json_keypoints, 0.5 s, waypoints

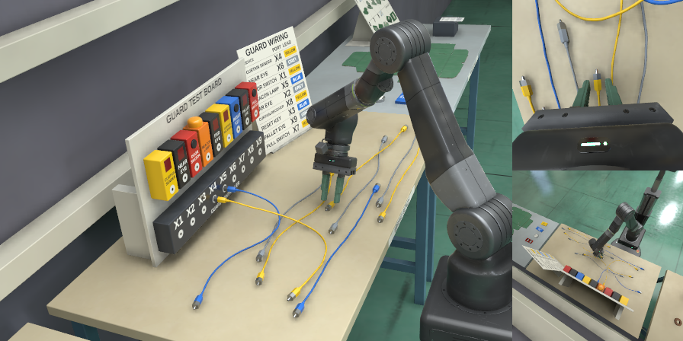R 486 -199 31, 5 37 -93, 99 -12 0, 28. Base. Camera -36 1201 914, 42 -78 -46, -90 -42 -10
{"arm": {"points": [480.2, -244.1, 142.4, 462.0, -196.4, 31.2, 510.0, -202.4, 31.3]}, "base": [0.0, 0.0, 0.000]}

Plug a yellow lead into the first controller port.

{"arm": {"points": [480.4, -243.7, 129.3, 462.3, -196.0, 18.0, 510.2, -202.0, 18.2]}, "base": [-0.1, 0.0, 0.000]}
